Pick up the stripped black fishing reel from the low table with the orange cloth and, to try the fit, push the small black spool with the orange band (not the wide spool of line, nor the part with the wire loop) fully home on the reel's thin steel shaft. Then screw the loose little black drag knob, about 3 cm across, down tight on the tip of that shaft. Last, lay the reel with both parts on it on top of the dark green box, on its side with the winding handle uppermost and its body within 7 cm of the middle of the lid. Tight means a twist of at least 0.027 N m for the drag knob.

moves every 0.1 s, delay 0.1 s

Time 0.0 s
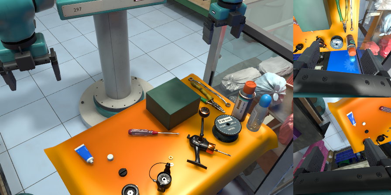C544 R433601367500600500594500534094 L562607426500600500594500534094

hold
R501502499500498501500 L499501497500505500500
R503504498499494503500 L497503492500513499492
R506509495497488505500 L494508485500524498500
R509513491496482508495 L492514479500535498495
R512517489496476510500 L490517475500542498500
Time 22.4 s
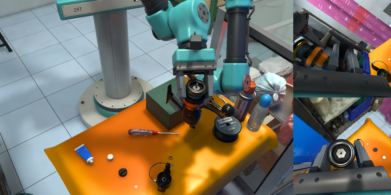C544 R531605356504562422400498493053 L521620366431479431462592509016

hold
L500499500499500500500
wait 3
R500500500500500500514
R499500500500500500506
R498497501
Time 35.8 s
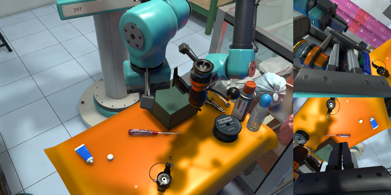C544 R503604356498600500403498477006 L525612375431479431463592509016

R530449510502481500500
R531453509502483500500
R534467512501489500500
R538481515500494500500
R538493515500497500500
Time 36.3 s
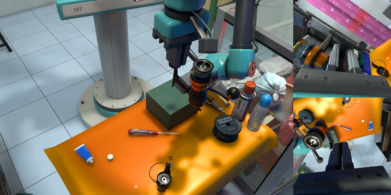C544 R519579362497600502414499449006 L525612375431479431463592509016

R535499514
R526506511
R515511506
R507511503
R502508502
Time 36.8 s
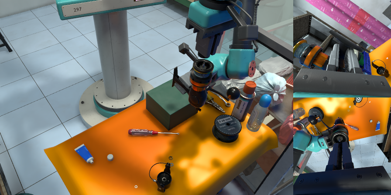C544 R535580368497600502416498446006 L525612375431479431463592509016

hold
hold
hold
R500503500
R500505499
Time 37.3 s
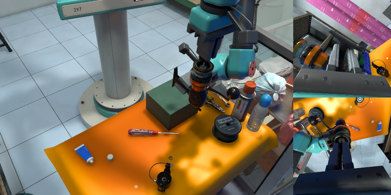C544 R535582369497600502416499446006 L525612375431479431463592509016

R500504499
hold
hold
R502503501
R503505501
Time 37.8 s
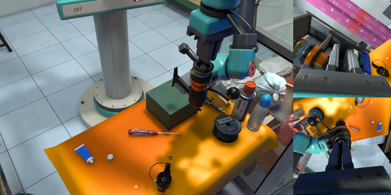C544 R535584368497600502416499446006 L525612375431479431463592509016

R502504500
hold
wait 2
R500501500
hold
R500502500
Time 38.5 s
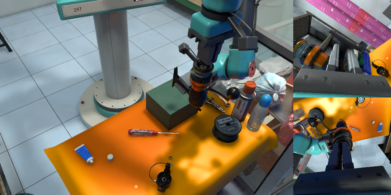C544 R536585368497600502416499446006 L525612375431479431463592509016

hold
R500502501
hold
R500501500
hold
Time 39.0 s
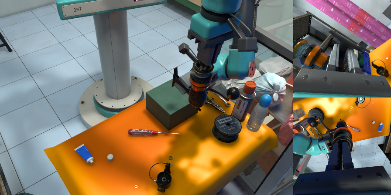C544 R536586369497600501416498446006 L525613375431479431463592509016

R500501500
R500502501
hold
R500501500
hold
R500501499
hold
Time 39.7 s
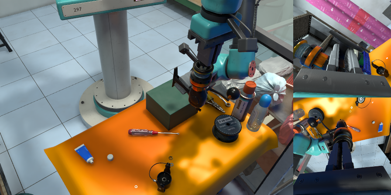C544 R536586368497600502416499446006 L525613375431479431463592510016

R500502500
hold
R500502500
R499501500
hold
R498501501
R499502502
